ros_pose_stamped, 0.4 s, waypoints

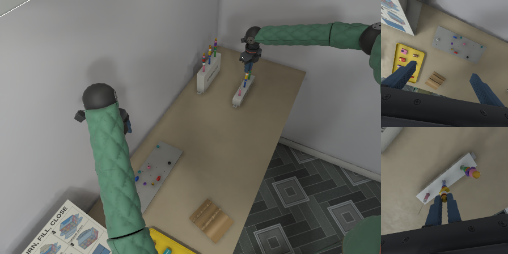R 594 -932 173, 0 0 -100, -57 -82 0, 11. L 888 -150 421, 0 0 -100, 0 -100 0, 110. Base. Camera 501 206 1123, 22 -56 -80, -94 -33 -2
right_pose: {position: {x: 0.5940, y: -0.9324, z: 0.1727}, orientation: {x: 0.954, y: -0.299, z: 0.002, w: 0.001}}
right_gripper: {position: 0.0115}
left_pose: {position: {x: 0.8883, y: -0.1497, z: 0.4213}, orientation: {x: -1.000, y: 0.000, z: 0.001, w: 0.001}}
left_gripper: {position: 0.1100}
base: {forward: 0.0000, left: 0.0000, turn_left: 0.000}

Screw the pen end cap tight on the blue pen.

right_pose: {position: {x: 0.5932, y: -0.9328, z: 0.1724}, orientation: {x: 0.751, y: -0.660, z: 0.002, w: -0.001}}
right_gripper: {position: 0.0083}
left_pose: {position: {x: 0.8883, y: -0.1497, z: 0.4214}, orientation: {x: -1.000, y: 0.000, z: 0.001, w: 0.001}}
